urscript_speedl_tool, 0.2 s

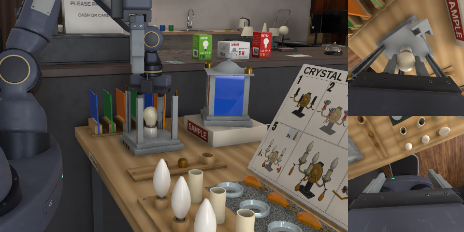R -67 88 715, 0 100 0, 12 0 -99, 110. L -63 291 1093, 0 100 0, 97 0 -23, 43. Base. Camera 382, 0 26 97, 100 -2 0

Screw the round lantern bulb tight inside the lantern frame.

speedl(in_tool([0.000, 0.000, 0.000, 0.00, 0.00, 0.00]), a=5) # right
rq_move(0) # right
speedl(in_tool([0.002, -0.004, 0.002, 0.00, 0.00, 2.23]), a=5) # left
rq_move(166) # left
set_base([0.000, 0.000, 0.00])
